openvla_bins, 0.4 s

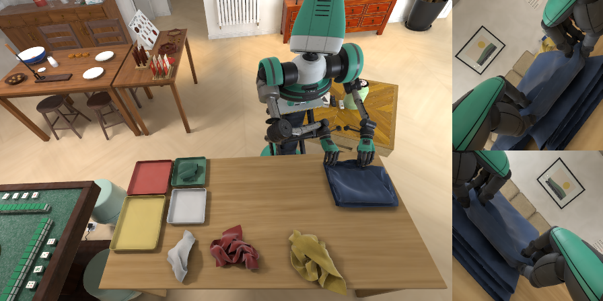R 580 70 1209, 4 93 36, 19 35 -92, 0, tips 18 40 124, 26 56 127, 4 48 125, -12 47 121, -27 49 110. L 727 70 1191, 4 93 36, 45 -34 83, 0, tips 15 -39 124, 22 -53 127, 3 -50 126, -13 -47 121, -27 -49 109. Base. Camera 1108, -9 -61 -79

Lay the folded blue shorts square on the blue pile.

129 127 134 107 128 129 0 128 128 128 128 128 128 128 128 128 128 128 128 128 128 128 129 127 133 108 127 129 0 128 128 128 128 128 128 128 128 128 128 128 128 128 128 128 128 128 128
